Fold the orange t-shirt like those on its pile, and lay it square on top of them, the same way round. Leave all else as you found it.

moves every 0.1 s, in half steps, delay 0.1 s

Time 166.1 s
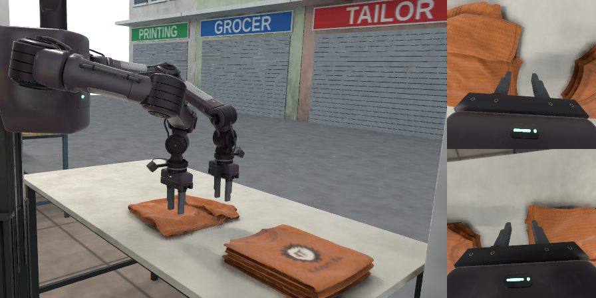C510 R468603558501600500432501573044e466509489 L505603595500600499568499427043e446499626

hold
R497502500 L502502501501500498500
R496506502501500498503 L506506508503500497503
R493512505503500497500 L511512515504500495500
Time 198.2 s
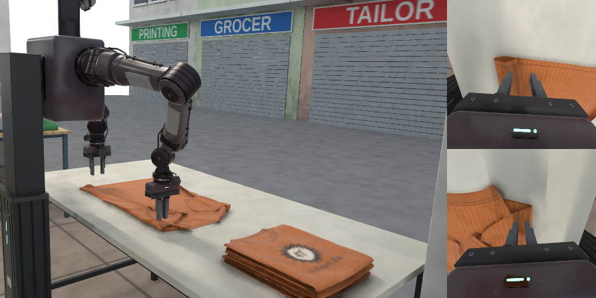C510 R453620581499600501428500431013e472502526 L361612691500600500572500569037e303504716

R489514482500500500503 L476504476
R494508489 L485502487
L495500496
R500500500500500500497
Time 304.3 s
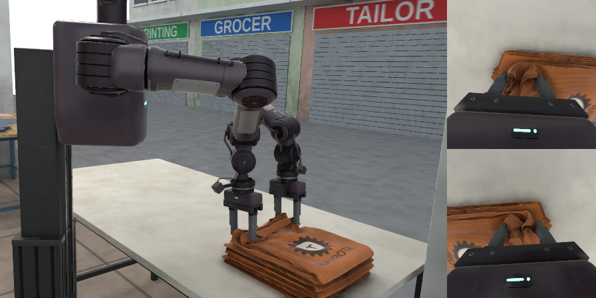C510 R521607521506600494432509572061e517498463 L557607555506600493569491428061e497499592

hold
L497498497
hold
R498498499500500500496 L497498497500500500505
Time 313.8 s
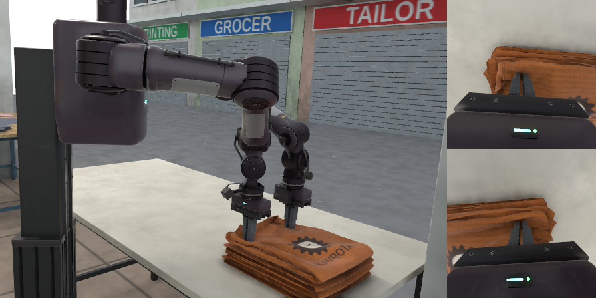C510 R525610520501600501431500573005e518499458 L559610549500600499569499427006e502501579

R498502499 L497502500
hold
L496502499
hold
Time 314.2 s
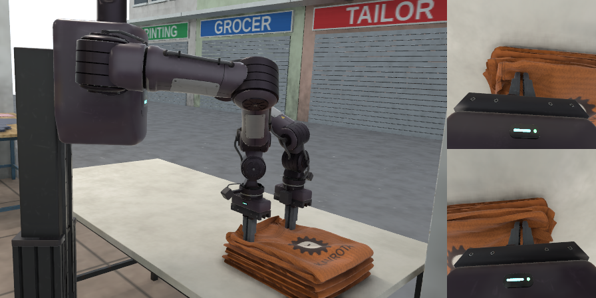C510 R525610520501600501431500573005e518499458 L559611550500600499569499427006e502501579

hold
R498502499 L498500499
L498502499
hold
hold
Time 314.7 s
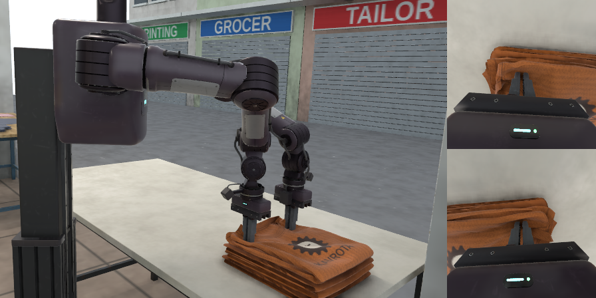C510 R525610520501600501431500573005e518499458 L559611549500600499569500427006e502502579

hold
R497502500 L496500499
R496502502 L493502502
R495500503 L493502505
R492500506 L489500506
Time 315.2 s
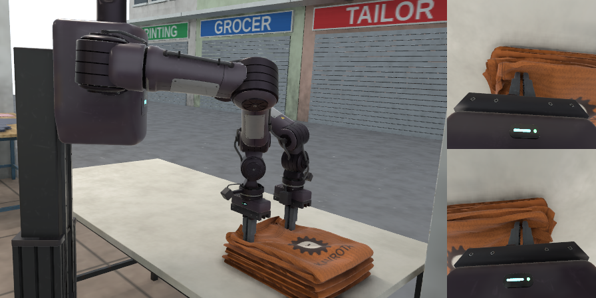C510 R525610520501600500431500573005e518499459 L559611550500600499569499427006e502502579

R491502508 L486500509
R489502506 L488502511
R489500506 L488502511
R488502508 L487500512
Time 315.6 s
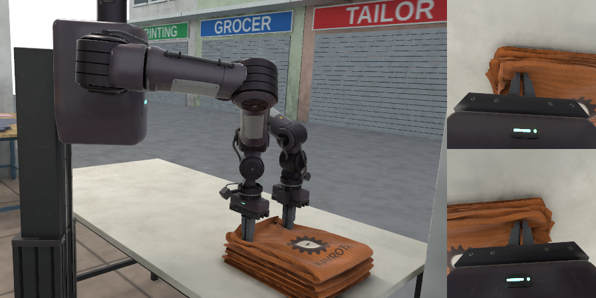C510 R524610521501600500431501573005e518500460 L557611551500600499569499427006e501501581

R489502506 L488502511
R489500506 L489502509
R489502506 L489502509
R489502506 L489500509
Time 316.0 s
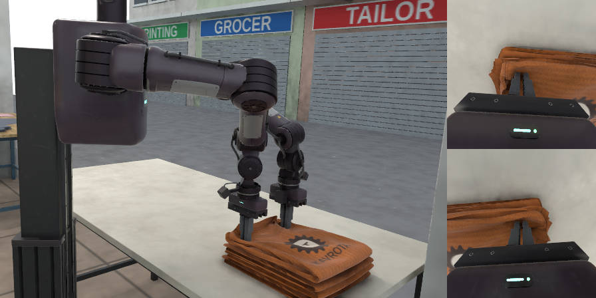C510 R523610522501600500431501573005e517500461 L556611553500600499569499427006e500501584

L491500508
L493502505
R493502502
hold
hold
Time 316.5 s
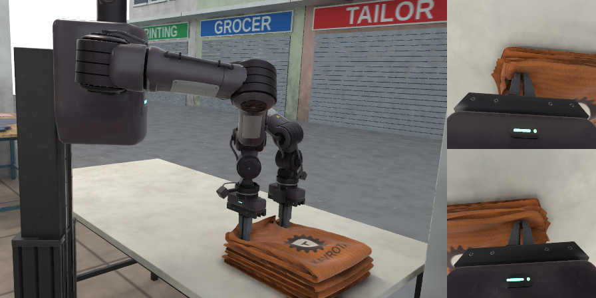C510 R522611523502600500431501573005e517500461 L555611554500600499569499427006e500500585

R494494500 L496494502
R494484500 L496486502
R496478502 L497478503
R497472500 L497472500
R497466497499500502500 L496466499
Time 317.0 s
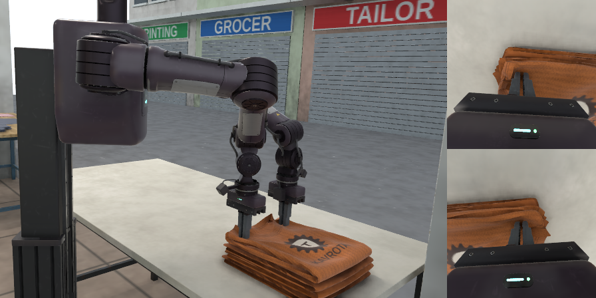C510 R522608524501600501431500573005e518499461 L555609554500600499569499427006e500499586

R498462496499500502514 L497462497500500500513
R500460497 L498458499
R500456497500500500526 L498454499500500500526
R497450497498500499500 L498450499
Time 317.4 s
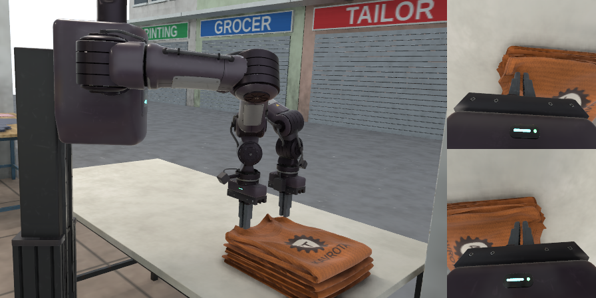C510 R522600523501600500431500573005e518494459 L555601554500600499569499427006e499494589

R495446496497500497527e497466503 L500446497498500499533
R495442496497500497500e498462499 L498442499497500497500
R494440495497500497513e497462497 L500440500497500497517
R495438493497500497500 L504436501498500496500
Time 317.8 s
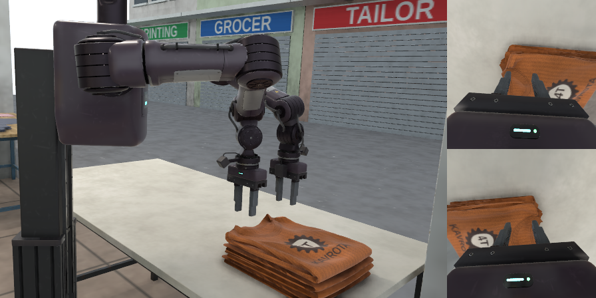C510 R522588523502600499431502572045e518487458 L555589554501600498569498427045e497488592

R497436492497500497513e494456495 L503438503497500497514
R497434492497500497500e490444499 L506434502497500497500
R494436489497500497513e485438502 L505436504497500497513
R492440488497500497500e484446500 L505436504497500497500
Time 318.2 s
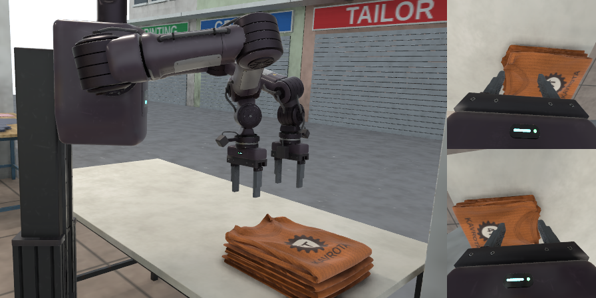C510 R521576522504600497431505573071e517476456 L556577555503600496569495428071e494481596

R494440489497500497513e487458494 L503436503497500497513
R494442489497500497500e484458497 L504440498
R492446488497500497514e480452496 L504446498498500499513e497472492
R494452489e481458497 L504450498e496466489
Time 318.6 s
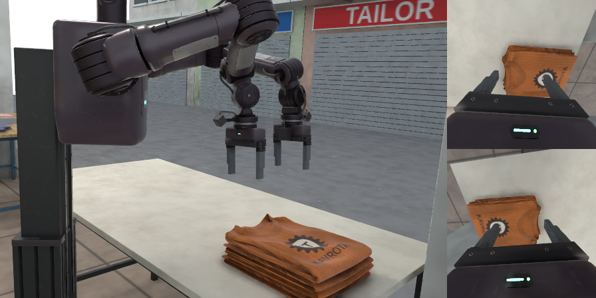C510 R520561520506600494431509572097e513465455 L558562556506600494569491428097e492475597

R494460492e484464497 L503456500498500499500e496466486
R494476495e489478501 L501474498
L498492499
R500498497
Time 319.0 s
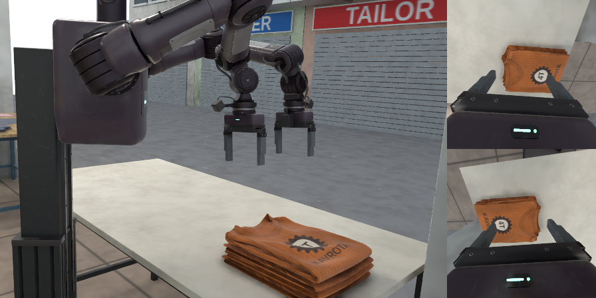C510 R519553519507600493432510572110e509457454 L559553556507599492568490428110e490468596

hold
hold
hold
hold
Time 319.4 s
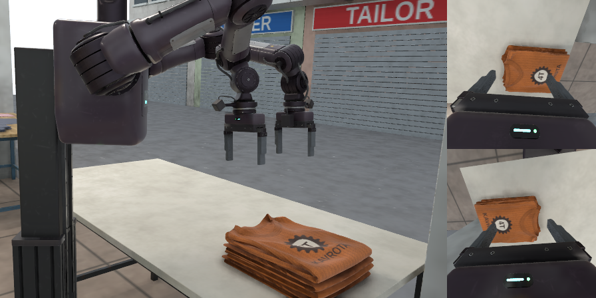C510 R519553518507600493432510572110e509456454 L559553556507599492568490428110e490468596

R495500496 L495498496
hold
L497498497
hold
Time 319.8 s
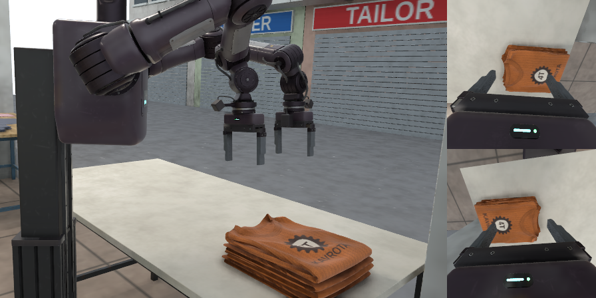C510 R519553518507600493432510572110e509457454 L559553556507599492568490428110e490468597

hold
hold
hold
hold
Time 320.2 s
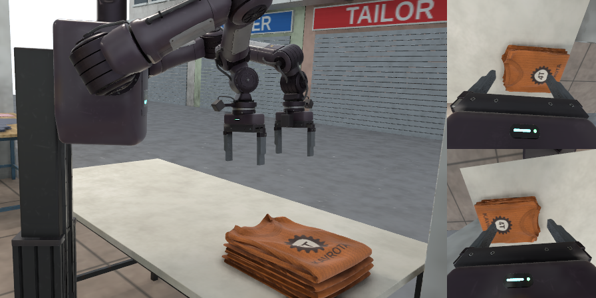C510 R519553518507600493432510572110e509457454 L559553556507599492568490428110e490468597

hold
hold
hold
hold
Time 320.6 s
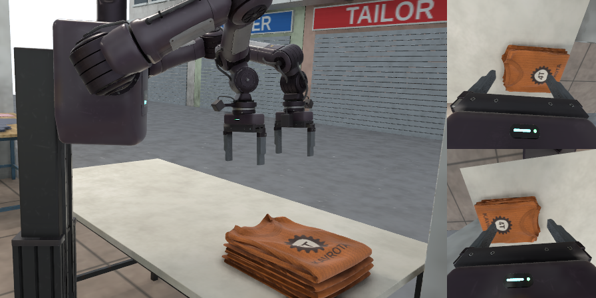C510 R519553518507600493432510572110e509457454 L559553556507599492568490428110e490468597

done
